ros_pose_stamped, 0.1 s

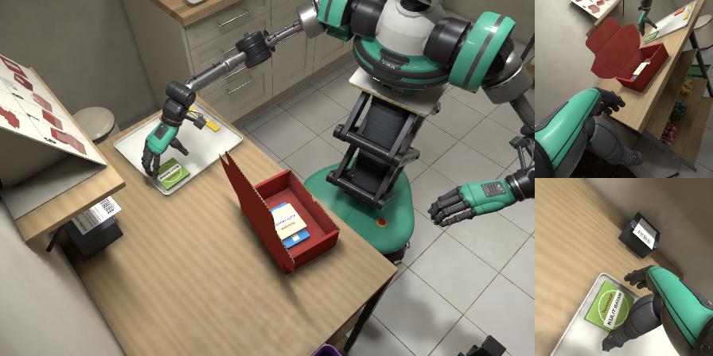R 669 -400 882, -1 0 -100, 99 -15 -1, 96, tips 15 -12 123, 21 106 124, 4 106 125, -13 106 121, -28 104 102. L 433 334 988, 17 -19 -97, -62 75 -25, 83, tips 15 2 124, 21 -96 126, 4 -95 126, -12 -96 121, -28 -97 106. Base. Camera 1070 293 1785, -47 -38 -80, -60 80 -3
right_pose: {position: {x: 0.6689, y: -0.4004, z: 0.8824}, orientation: {x: -0.758, y: -0.652, z: 0.004, w: 0.005}}
right_gripper: {position: 0.0960}
right_thumb: {thumb_x: 0.0150, thumb_y: -0.0123, thumb_z: 0.1230}
right_index: {index_x: 0.0211, index_y: 0.1058, index_z: 0.1242}
right_middle: {middle_x: 0.0040, middle_y: 0.1062, middle_z: 0.1253}
right_ring: {ring_x: -0.0130, ring_y: 0.1065, ring_z: 0.1214}
right_little: {little_x: -0.0282, little_y: 0.1043, little_z: 0.1023}
left_pose: {position: {x: 0.4328, y: 0.3336, z: 0.9877}, orientation: {x: -0.336, y: 0.933, z: -0.117, w: 0.048}}
left_gripper: {position: 0.0833}
left_thumb: {thumb_x: 0.0147, thumb_y: 0.0025, thumb_z: 0.1243}
left_index: {index_x: 0.0208, index_y: -0.0963, index_z: 0.1256}
left_middle: {middle_x: 0.0039, middle_y: -0.0954, middle_z: 0.1257}
left_ring: {ring_x: -0.0122, ring_y: -0.0959, ring_z: 0.1211}
left_little: {little_x: -0.0275, little_y: -0.0972, little_z: 0.1060}
base: {forward: 0.0000, left: 0.0000, turn_left: 0.000}

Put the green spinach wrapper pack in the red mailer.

right_pose: {position: {x: 0.6640, y: -0.4004, z: 0.8521}, orientation: {x: -0.755, y: -0.655, z: 0.004, w: 0.005}}
right_thumb: {thumb_x: 0.0150, thumb_y: -0.0126, thumb_z: 0.1226}
right_index: {index_x: 0.0210, index_y: 0.1059, index_z: 0.1242}
right_middle: {middle_x: 0.0040, middle_y: 0.1054, middle_z: 0.1252}
right_little: {little_x: -0.0285, little_y: 0.1039, little_z: 0.1026}
left_pose: {position: {x: 0.4327, y: 0.3333, z: 0.9876}, orientation: {x: -0.336, y: 0.933, z: -0.117, w: 0.048}}
left_gripper: {position: 0.0834}
left_thumb: {thumb_x: 0.0148, thumb_y: 0.0027, thumb_z: 0.1243}
left_index: {index_x: 0.0207, index_y: -0.0958, index_z: 0.1256}
left_ring: {ring_x: -0.0121, ring_y: -0.0960, ring_z: 0.1211}
left_little: {little_x: -0.0275, little_y: -0.0974, little_z: 0.1060}
base: {forward: 0.0000, left: -0.0001, turn_left: 0.000}
